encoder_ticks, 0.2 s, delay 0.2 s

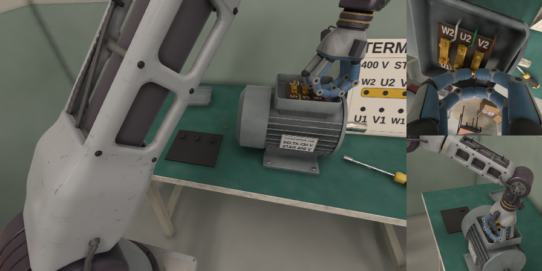R joints 37 37 73 -1 83 34, 787 -363 227, -19 11 -98, 32 -93 -17, 4, tips 19 -11 131, 18 9 130, -18 6 130, -18 -6 130. Torso joints 305. Base. Camera 275 -215 535, 70 23 -68, 25 -96 -7
2467,2466,2880,2034,2991,2435,4,19,-11,131,18,9,130,-18,6,130,-18,-6,130,305,0,0,2048

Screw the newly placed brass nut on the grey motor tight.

2484,2461,2891,2083,2989,2602,0,19,-7,128,20,3,128,-18,2,128,-18,-4,127,305,0,0,2048
